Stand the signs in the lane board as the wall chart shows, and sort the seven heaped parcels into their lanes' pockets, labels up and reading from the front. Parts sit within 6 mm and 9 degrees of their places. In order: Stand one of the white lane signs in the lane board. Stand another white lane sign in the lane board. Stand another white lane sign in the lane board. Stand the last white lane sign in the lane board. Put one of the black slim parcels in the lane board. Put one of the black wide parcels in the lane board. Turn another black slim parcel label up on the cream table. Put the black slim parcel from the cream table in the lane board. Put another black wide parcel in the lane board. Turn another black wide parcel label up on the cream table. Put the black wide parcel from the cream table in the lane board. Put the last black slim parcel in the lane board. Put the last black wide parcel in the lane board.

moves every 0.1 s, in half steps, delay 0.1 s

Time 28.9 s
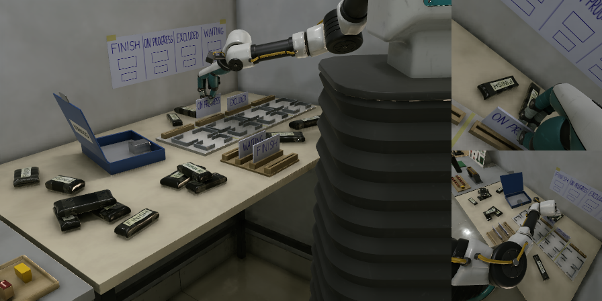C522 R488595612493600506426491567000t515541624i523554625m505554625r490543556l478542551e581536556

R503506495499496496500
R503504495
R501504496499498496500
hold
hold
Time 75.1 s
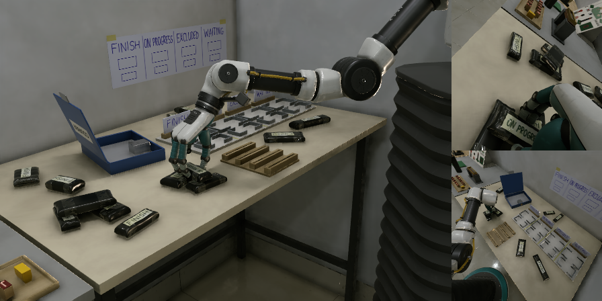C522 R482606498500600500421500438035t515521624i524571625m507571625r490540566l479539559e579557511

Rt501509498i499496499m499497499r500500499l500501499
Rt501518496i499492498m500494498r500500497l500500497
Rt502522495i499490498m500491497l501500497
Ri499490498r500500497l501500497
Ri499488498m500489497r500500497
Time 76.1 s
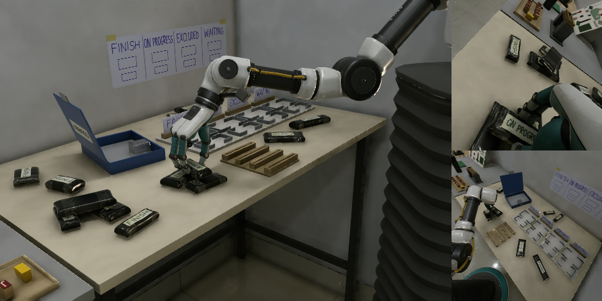C522 R482602498500600500421500438032t515523624i524570626m507570625r490541559l479539553e579557511

R521468546500520500500
R528482563500528500500t502521494r500501498l500501499
R529488573500532500500
R532490576500536500500
R531492574500536500500
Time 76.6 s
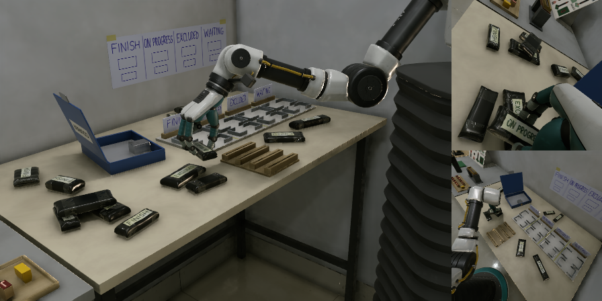C522 R487597511500600499411499455032t515523624i524570625m507570625r490542556l478541551e584563516

R531492574500536500500
R532492576502534499500
R532494576501536497500
R532494576499536498500
R530494577500536500500
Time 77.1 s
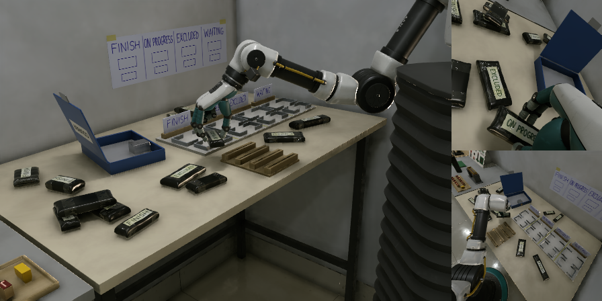C522 R495596529500600499401500484032t515523624i524570625m507570625r490542556l478541551e593568525

R533496578500534500500
R532498576502534499500
R533498578502536499500
R532500576502536499500t503521494m499490496r500501499l500501500
R532498576500536500500
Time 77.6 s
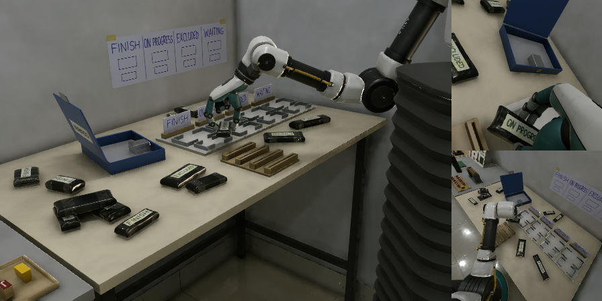C522 R502596548500600499401500513032t515523624i524570625m507570625r490542556l478541551e600571536

R531500574500536500500
R532500576500536500500
R530502577502534499500
R532502576502536499500
R531504574502534499500
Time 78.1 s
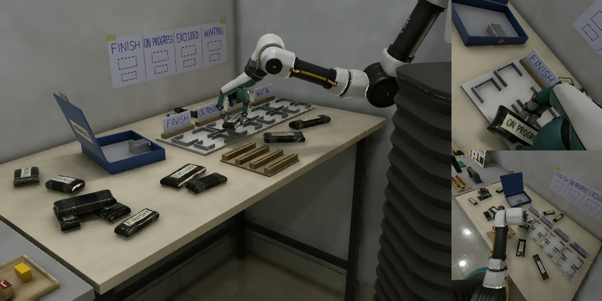C522 R509597567500600499409500541032t515523624i524570625m507570625r490543556l478542551e607571548

R530502570500532500500
R526502565500530500500
R523502556500528500500
R517510543502520499500
R513520529502514499500
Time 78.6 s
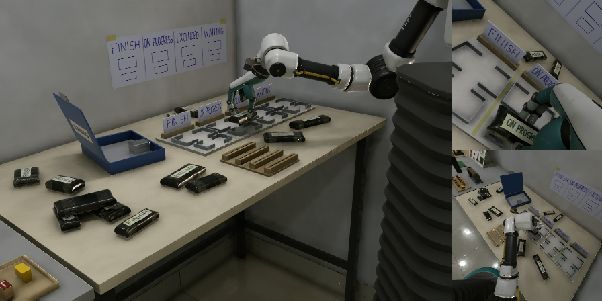C522 R515598583500600499422500563032t515523624i524570625m507570625r490543556l478542551e612568560

R509526516502508499500
R504524505
R502516499
hold
hold
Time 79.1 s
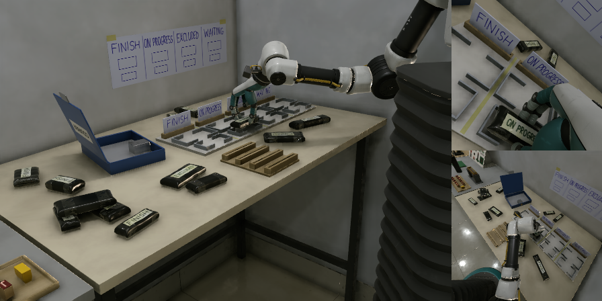C522 R516604586500600500425500566032t515523624i524570625m507570625r490543556l478542551e614568560

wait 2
R501500497
R501504497499502503500
R501508497
R501508497
R501508497
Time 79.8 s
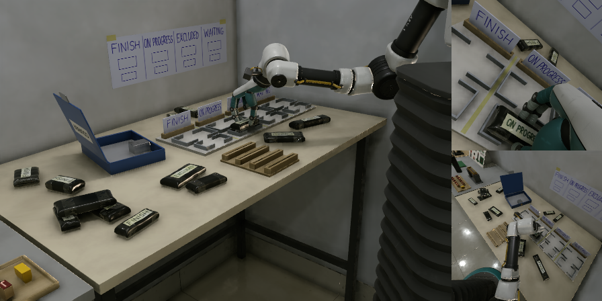C522 R516605586499600499426500567032t515523624i524570625m507570625r490543556l478542551e614569560

R502508499
R502508499
R501508497
R501506497
R501506497
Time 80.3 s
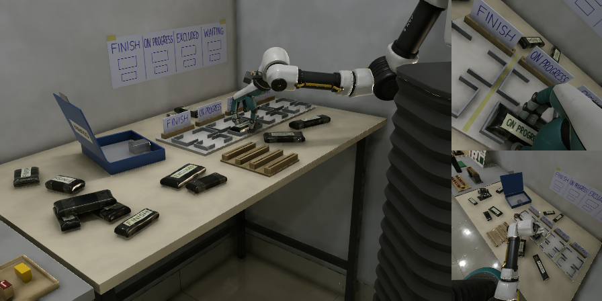C522 R516608586499600499426500567032t515523624i524570625m507570625r490543556l478542551e615569559

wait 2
Rt502516496i499492498m500493498
Rt500505499i500497499m500498499
Rt500499500i500501500m500501500
Rt500497500i500503500m500503500
R501500497t500495500i500505500m500505500
Rt500493500i500508500m500508500r500498504l501498503
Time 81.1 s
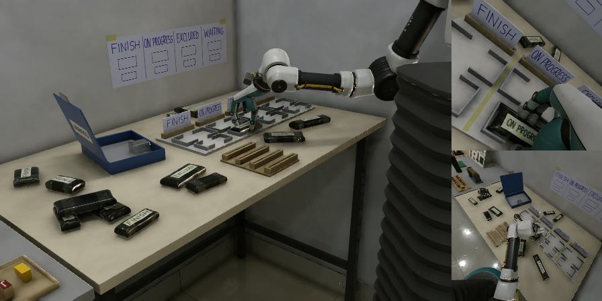C522 R516609586499600499426500567036t515521624i524571625m507571625r490543556l478542551e615569559

Rt500495500i500506500m500505500r500499504l500499503
Rt500498500i500503500r500498507l500498505
Rl500499503
Rr500500503
Rr500500502l501500502
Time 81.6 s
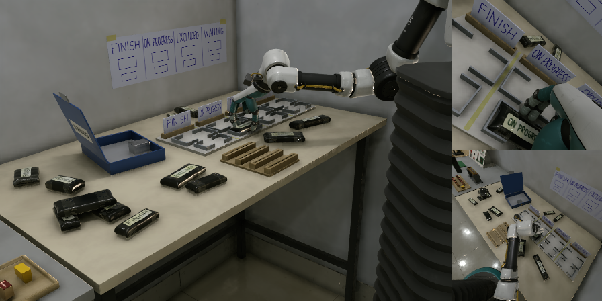C522 R516609586499600499426500567049t515515624i524579625m507578625r490540563l478540556e615569559

Rr500500502
Rr500500502
Rl500500502
R500490500r500500501
R502476499
R495460491
R485452479500498500500
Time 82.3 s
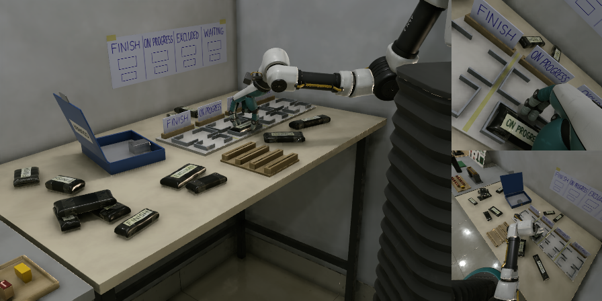C522 R516607586499600499426500567049t515515624i524579625m507578625r490540566l479539560e615569559

R469458459500496500500t500490500i500510500m500510500
R454472439500496500500
R443484424500494500500
R439488416
R440490416502494499500
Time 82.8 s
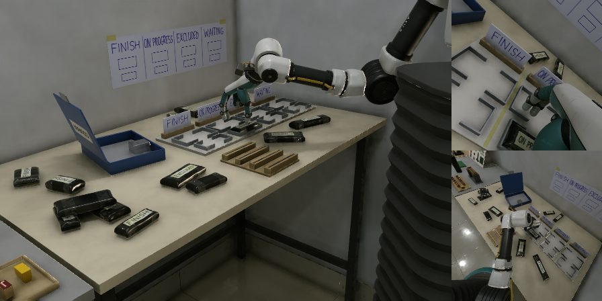C522 R508600576499600499424500565067t515506624i524588625m507587625r490540566l479539560e605570550

R444490415502494499500
R446492414500494500500
R450492413500494500500
R452496412500494500500
R455498409500494500500
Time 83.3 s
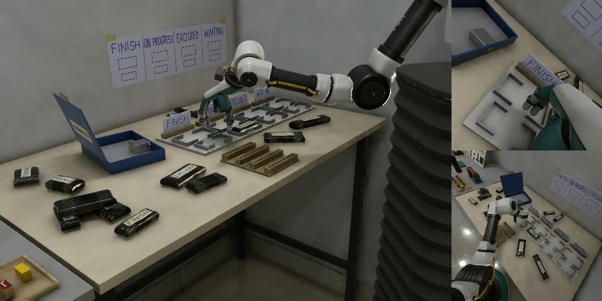C522 R495599556500600499421500561068t515505624i524588625m507588625r490540566l479539560e592568531

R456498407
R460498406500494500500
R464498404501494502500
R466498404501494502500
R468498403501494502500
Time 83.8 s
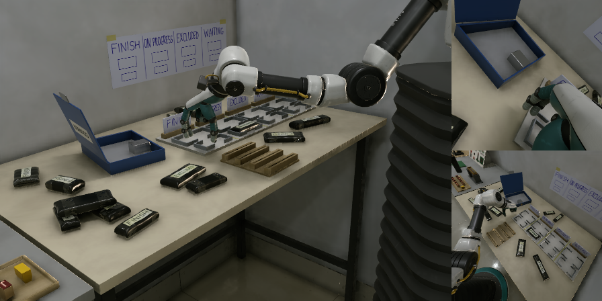C522 R484599534500600499418500558068t515505624i524588625m507588625r490540566l479539560e584562515

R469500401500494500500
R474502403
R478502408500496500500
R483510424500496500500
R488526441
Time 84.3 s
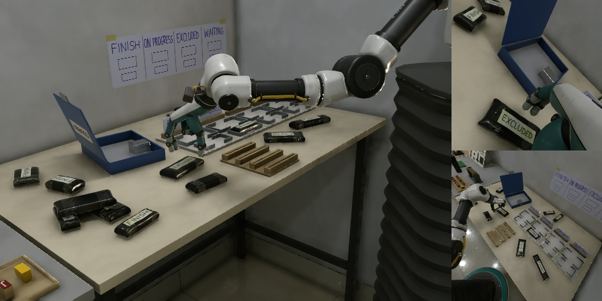C522 R477600512500600500416500555068t515505624i524588625m507588625r490540566l479539560e578554503

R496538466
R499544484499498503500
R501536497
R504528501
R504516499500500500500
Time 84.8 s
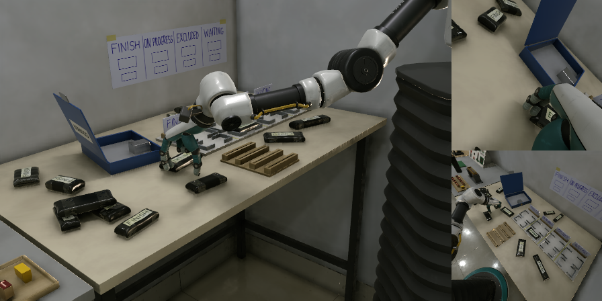C522 R475609504500600500415500553068t515505624i524588625m507588625r490540566l479539560e575551501

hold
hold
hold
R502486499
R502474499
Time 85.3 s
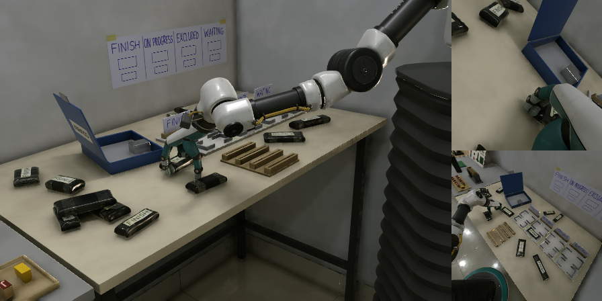C522 R475611504500600499415500553068t515505624i524588625m507588625r490540566l479539560e575550501

R502458499
R502452508t500495500i500505500m500506500
R502458533500502500500t500487500i499510500m500513500
R502472560
R502484575500504500500i500506500
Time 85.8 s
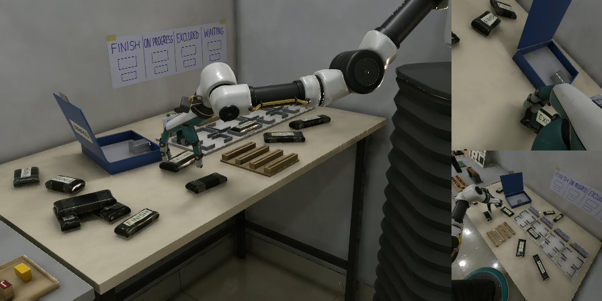C522 R475603508500600499415500553086t515495625i524596625m507597625r490540566l479539560e576552501

R502490573t500499500i500504500
R501492563
R501494550502502499500i500501500
R503494537
R504494526500502500500
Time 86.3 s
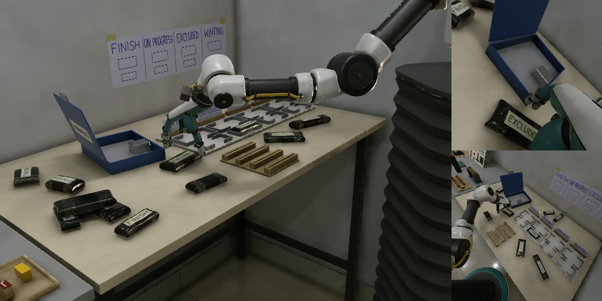C522 R475601523500600500416500555094t515492624i523601625m507601625r490540566l479539560e576554509

R502496514
R502496506
hold
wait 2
R501500497
R503504497
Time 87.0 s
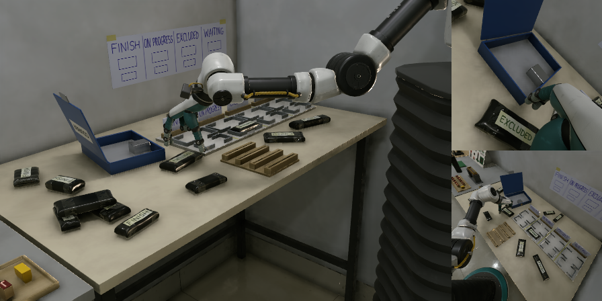C522 R475601526500600499417500555094t515492624i524601625m507601625r490540566l479539560e576555511

R503508497
R503508497
R501510497
R502508499
R502508499
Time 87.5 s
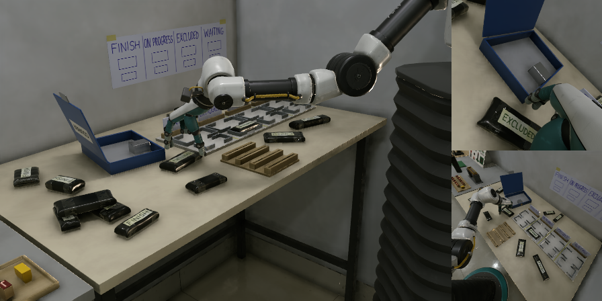C522 R475603526500600499417500555094t515492624i524601625m507601625r490540566l479539560e576555511

R502508499
R501510497
R501510497
R501510497
R504510499
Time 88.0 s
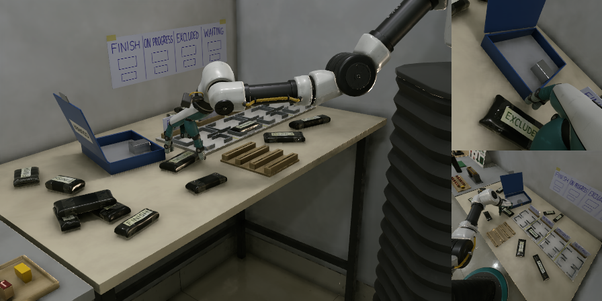C522 R475607526500600499417500556094t515492624i524601625m507601625r490540566l479539560e576555512

R502508499
R501508497
R501510497
R503510497
R504508499
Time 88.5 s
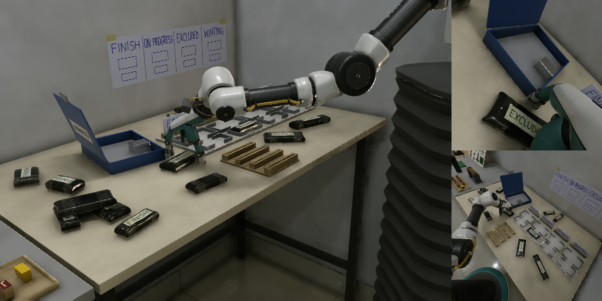C522 R475610526500600499417500555094t515492624i524601625m507601625r490540566l479539560e576555512

hold
R502498499
hold
hold
Rt500505500i500495500m499494500
hold
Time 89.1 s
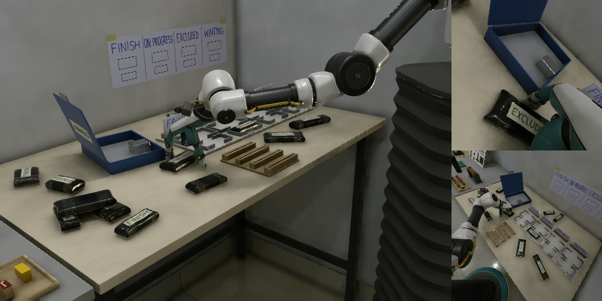C522 R475611526500600499417500556093t515493624i523601625m507600625r490540566l479539560e576555512

Rt500504500i500495500m500494501
Rt500504500i500495500m500494501
Rt500504500i500495500m500495500
Rt500504500i500495500m500495500
Rt500504500i500495500m500495500
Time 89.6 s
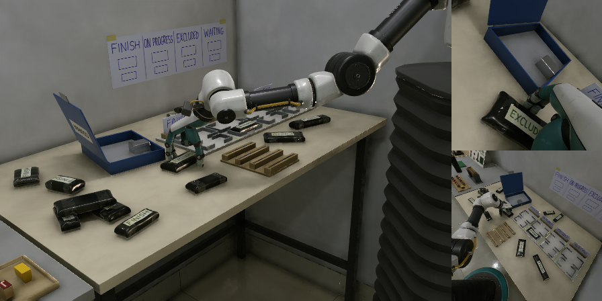C522 R475611526500600499417500556075t515501625i523592625m506590625r490540566l479539560e576555512

Rt500504500i500495500m500495500
Rt500504500i500495500m500495500
Rt500504500i500495500m500495500
Rt500504500i500495500m500495500
Rt500504500i500495500m500495500
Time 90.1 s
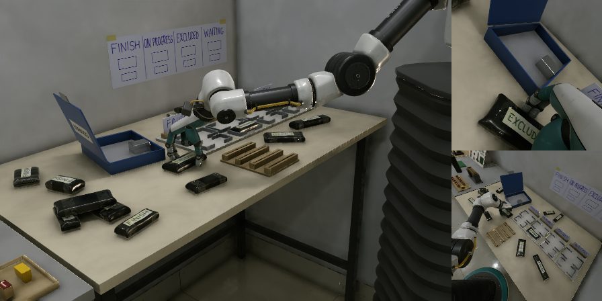C522 R475611526500600499417500556062t515507625i523584625m506583626r490540566l479539560e576555512

Rt500504500i500495500m500495500
Rt500504500i500495500m500495500
Rt500504500i500495500m500494500
Rt500499500i500495500m500494500
Rt500507500i500498500m500497499r500500499
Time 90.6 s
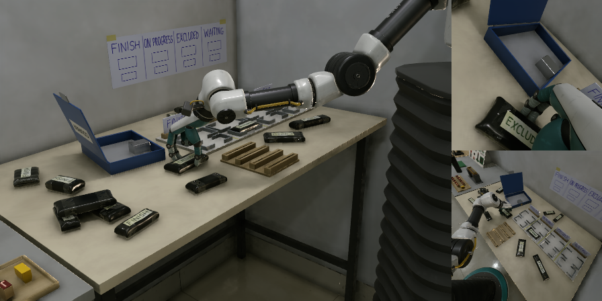C522 R475611526500600499417500556051t515510625i523577626m506576626r490540566l479539560e576555512

Rt501517498i500495499m500495498r500500497l500500497
Rt502526496i499492498m500492497
Rt501523496i499491498r500500497l501500497
Rt501523496i499487498m500487496r500500497l501501498
Rr500500497l501501498
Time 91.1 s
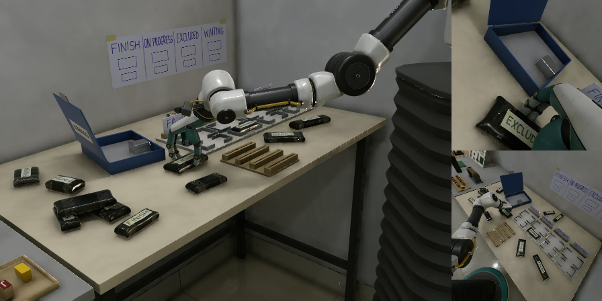C522 R475611526500600499417500556048t515513624i523577625m506576625r490540562l479540556e576555512

Rr500500497l500500498
Rr500500497l500500498
R501490497
R503480497i499488498r500501498l500501498
R503466497
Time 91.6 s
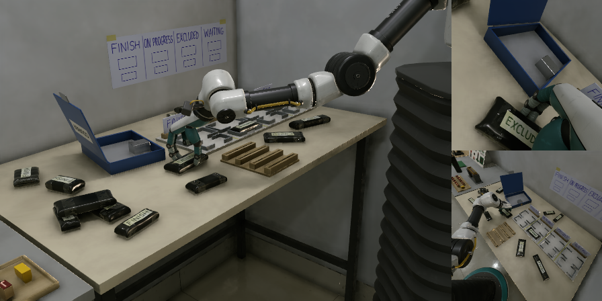C522 R475611526500600499417500556048t515513624i524576625m507575625r490540558l479540553e576555512

R502452499
R505442509t502523496m499488497r499501499l500501499
R515442527
R529456552500502500500
R541474573500504500500r500501499
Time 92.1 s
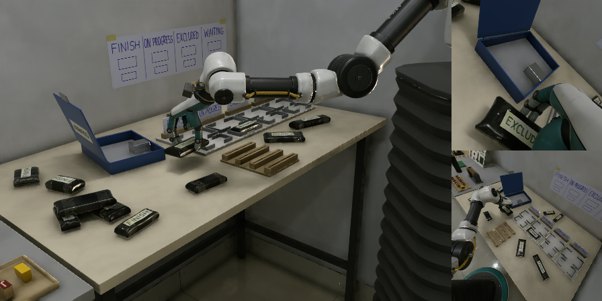C522 R477600529500600499417500556048t515513624i524576625m506575625r490542557l478542551e577556512

R548486588
R551492591502504499500
R549492592502504499500
R549494590500504500500
R547492592500504500500
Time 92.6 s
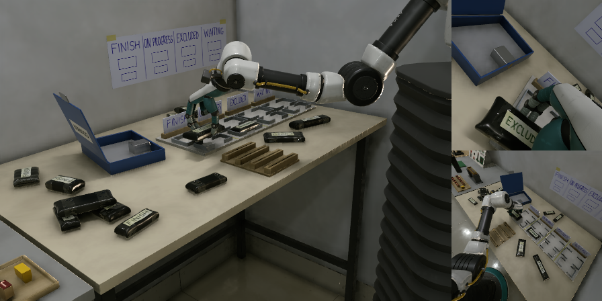C522 R488598550499600500419500558048t515513624i524576625m506575625r490543556l478542551e585564524

R549494590500504500500
R549494592
R549494590500504500500
R547494592
R549494592499504498500
